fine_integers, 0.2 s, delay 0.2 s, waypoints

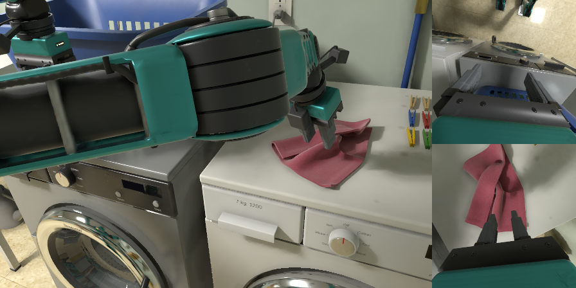R 575 -499 925, 40 -16 -90, -32 -95 2, 32. L 408 -33 1024, 0 0 -100, 0 100 0, 94. Camera -37 -595 1296, 75 39 -53, 42 -91 -8
57478,-49929,92537,29402,-4717,6514,3221,40838,-3310,102450,11,-31403,3,9400

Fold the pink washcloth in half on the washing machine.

56129,-48936,92523,29707,-5272,5814,3221,40844,-3320,102455,12,-31412,-1,9400
